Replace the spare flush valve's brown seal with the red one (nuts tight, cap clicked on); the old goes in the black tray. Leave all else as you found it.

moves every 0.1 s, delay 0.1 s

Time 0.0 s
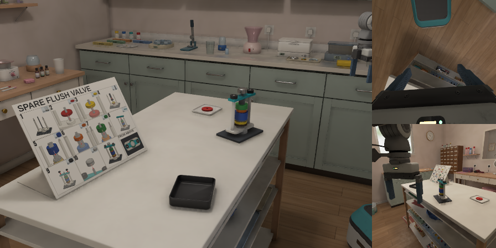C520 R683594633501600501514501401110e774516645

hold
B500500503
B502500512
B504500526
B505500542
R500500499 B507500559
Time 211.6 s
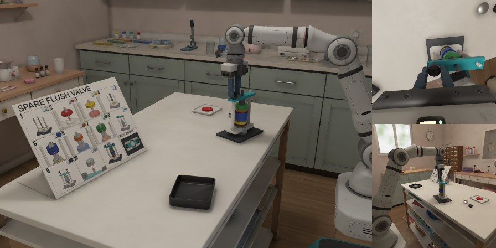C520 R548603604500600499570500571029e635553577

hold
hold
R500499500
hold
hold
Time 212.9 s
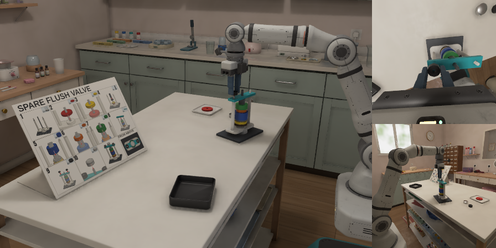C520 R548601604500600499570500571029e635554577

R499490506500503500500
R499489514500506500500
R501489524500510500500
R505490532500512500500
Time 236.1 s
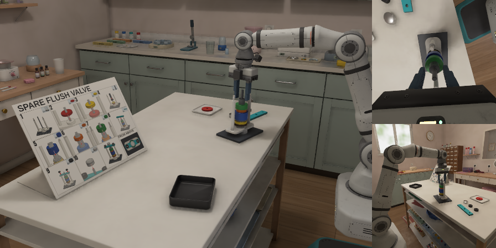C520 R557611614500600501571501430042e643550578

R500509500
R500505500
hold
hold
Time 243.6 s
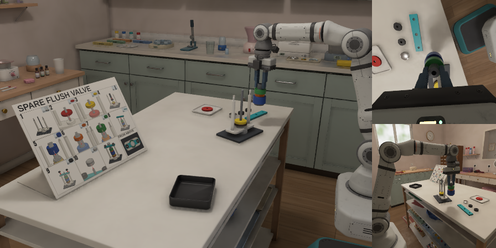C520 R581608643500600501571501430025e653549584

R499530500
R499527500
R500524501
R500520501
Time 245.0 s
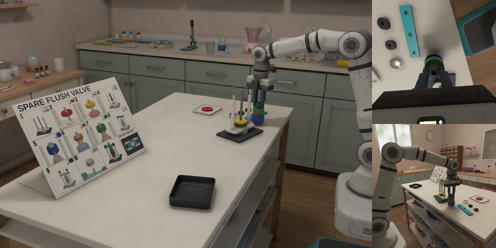C520 R581628643500600501571501430025e651549586

R500502500
R500502500
R500502499
R501502499
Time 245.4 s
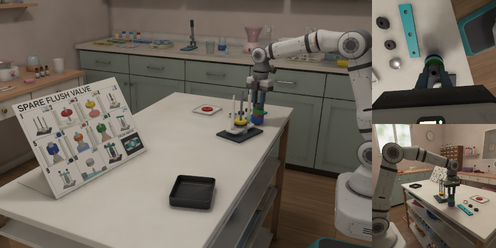C520 R581629643500600501571501430025e651550586

hold
R500501501
R499501501
R500502500
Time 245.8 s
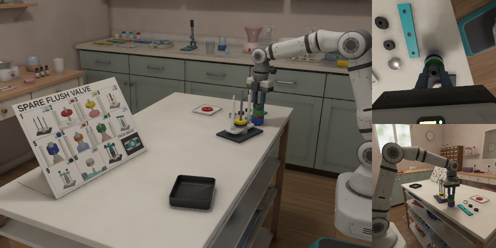C520 R581630643500600501571501430025e651549586

R500500500
hold
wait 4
R500500500500500500517
hold
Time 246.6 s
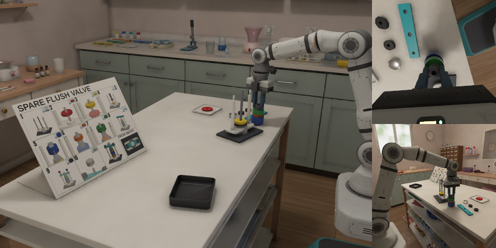C520 R581630643500600501571501430025e651550586

hold
hold
hold
hold
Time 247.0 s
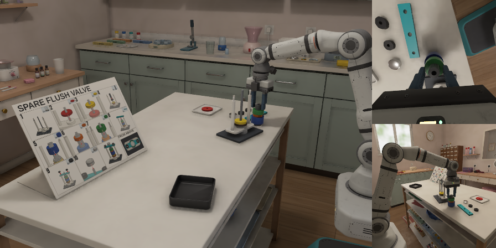C520 R581630643500600501571501430042e651550586

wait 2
R500492500
R500484499
R500481499
R499483500
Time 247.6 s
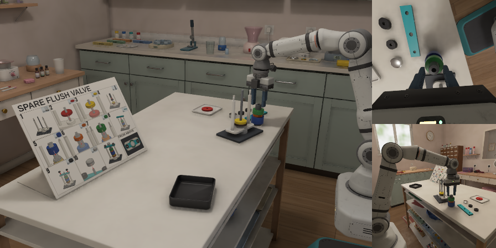C520 R581625643500600501571501430042e651549585

R501485498502498500500
R504486493503495500500
R505487489506490500500
R505488488508487500503
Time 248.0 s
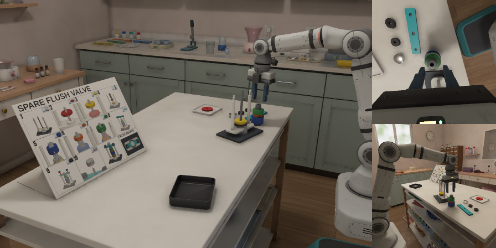C520 R582619641500600505575503434042e653548583

R505489485509486500500
R505490485509485500505
R504491484509485500500
R503492483509485500500
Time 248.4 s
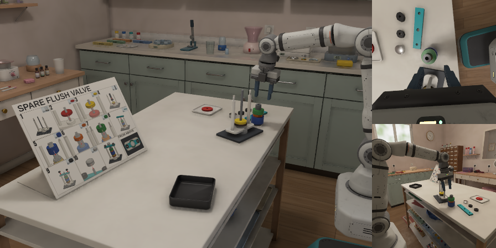C520 R583615635498598517587511452047e660546576

R502494482510485500500
R502496482509485500505
R502497482509485501500
R502497483509486501500
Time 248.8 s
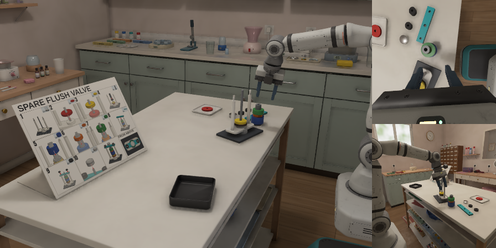C520 R584613628492595530595516474052e669544569

R501498482509486500500
R501499481509485500504
R502499481509485500500
R501498482509485500500
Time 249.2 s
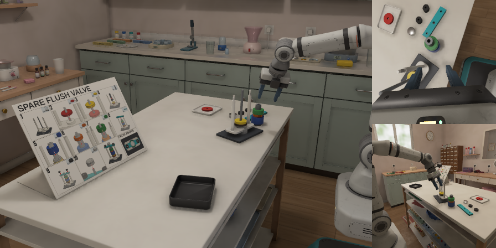C520 R585612620484590540598518497056e678544564

R498500482509485500500
R495501482509485500500
R494502483509485500500
R491503484509485500504
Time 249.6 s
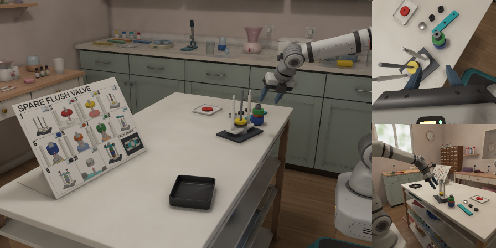C520 R584612613475584547596517521056e686544562

R489505485509486501500
R486507486509486501500
R483508490509485500500
R482508493509485500497
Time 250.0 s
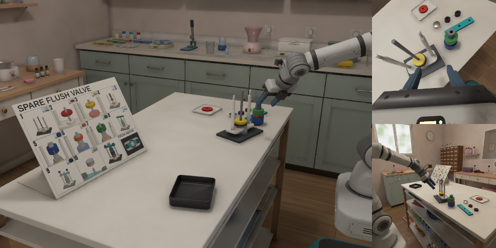C520 R579614607464577552590513542060e688544563

R481508496509485500500
R481509498509485501500
R482510501509485501500
R483511502509486500500
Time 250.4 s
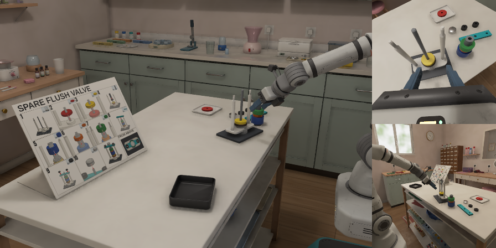C520 R571618606453570553578506562057e685544563

R484512504506490500500
R484513506503494500500
R487513508
R488512508
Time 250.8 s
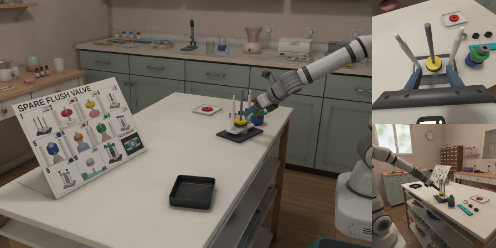C520 R564623608446567552569500572057e679544564

R490510507
R492509506
R496505504
R499502502
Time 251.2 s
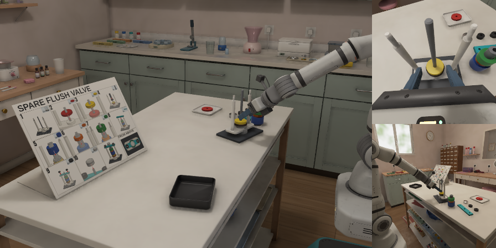C520 R560628611446567552569501572057e673544565

hold
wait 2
R499501501
R497503503
R496505505
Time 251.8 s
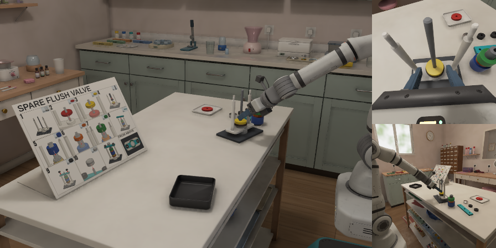C520 R560628611446566552569501572057e672544565

R497504505
R498503504
R498503503
R497504503
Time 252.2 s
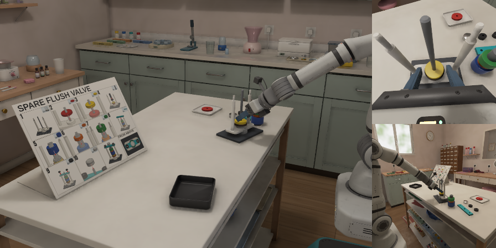C520 R559630613446566552569501572057e669544566

R497504504
R497504504
R497504503
R497504503
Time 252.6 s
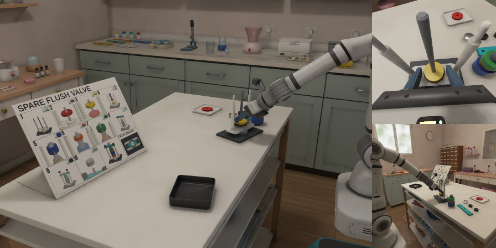C520 R557632615446566552569501572057e667544567

R497504503
R497503502
hold
hold
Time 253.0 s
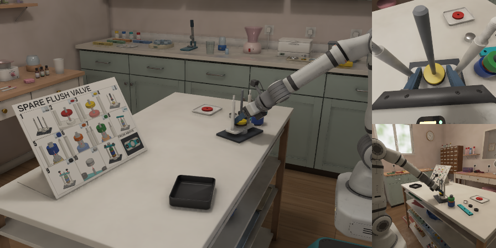C520 R556633616446567552569501572057e665545567

hold
R501499501
hold
hold
hold
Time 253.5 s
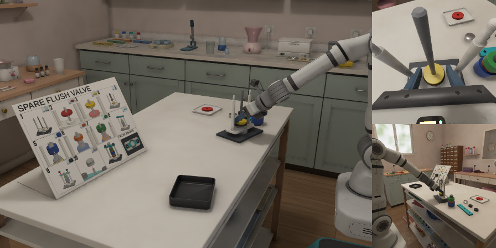C520 R556633616446566552569501572057e665544567

R500500500500500500460
R500499500500500500460
R500499500500500500460
R500500501500500500460
R500500501500500500490
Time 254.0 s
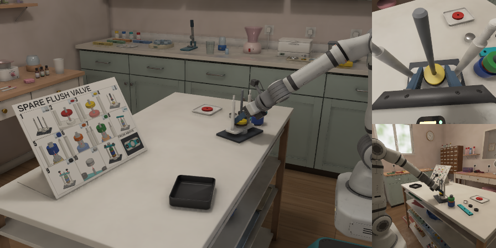C520 R556633616446566552569501572049e665544567

R500500500500500500490
R500500500501500500490
hold
R500500500500500500500
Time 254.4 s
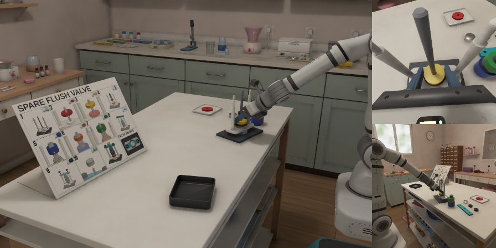C520 R556633616446566552569500572049e665544567

hold
hold
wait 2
R500498500
R501496500
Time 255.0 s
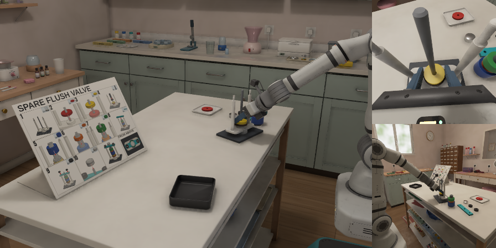C520 R556633616446566552569500572049e665545567

R501494500
R500494500
R500494500
R500494500
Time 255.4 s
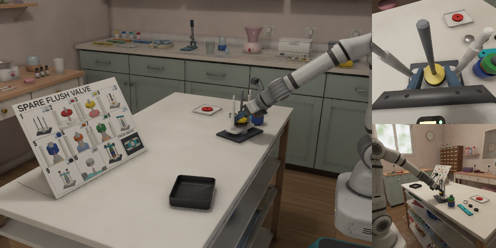C520 R556631616446566552569500572049e666544567

R500494500
R500495500
R501495500
R501494501
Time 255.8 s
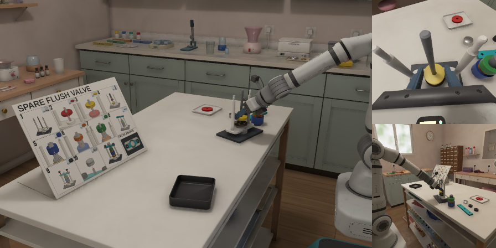C520 R556629616446566552569500572049e667544567

R501493501
R501493501
R501494500
hold
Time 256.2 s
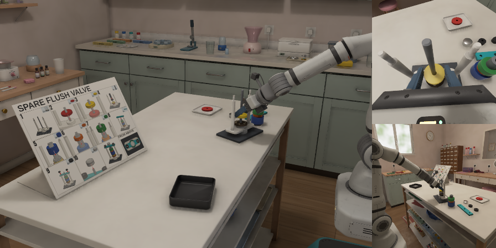C520 R556626616446566552569501572049e668544566

hold
R501500501
hold
R501497500
R500492500
R500487499
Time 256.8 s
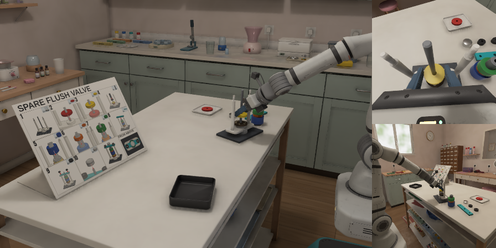C520 R556625616446566552569501572049e669544566

R500486499
R500485500
R500485501
R500485501
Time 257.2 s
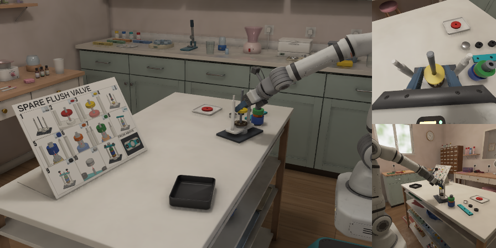C520 R556620616446566552569500572049e671544566

R500485501
R500485500
R500486499
R500485499
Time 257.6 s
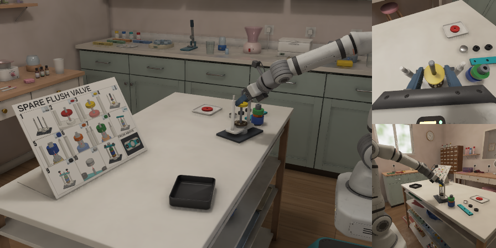C520 R556614616446566552569500572049e673544565

R500486499
R500486499
R500486499
R500485500
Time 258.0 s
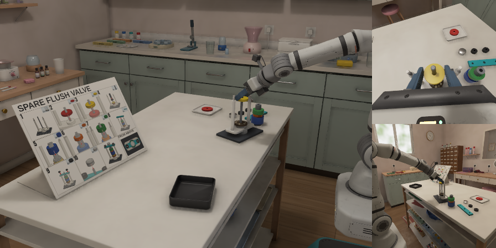C520 R556609615446566552569500572049e675544565

R500484500
R499484500
R499485500
R499485500
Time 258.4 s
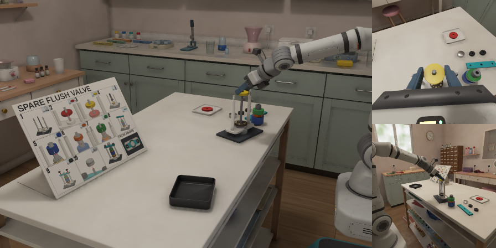C520 R556602616446566552569500572049e676544565

R501484500
R501487500
hold
hold
